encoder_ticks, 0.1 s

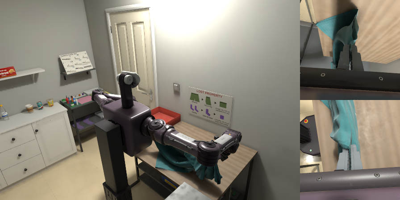R joints 105 93 -115 98 -69 32 17, 391 -391 226, 9 58 -81, 99 -15 0, 3. L joints 108 81 -123 121 -49 19 49, 397 211 227, 7 -58 -81, 99 13 0, 3. Torso joints 831. Base. Camera -578 -884 1100, 63 68 -39, 71 -70 -7
3238,3101,735,3167,1259,2416,2243,3,3273,2974,645,3425,1494,2266,2602,3,831,0,0,2048

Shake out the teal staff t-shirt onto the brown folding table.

3243,3104,742,3170,1247,2416,2243,0,3278,2977,652,3427,1484,2271,2604,5,810,0,0,2048
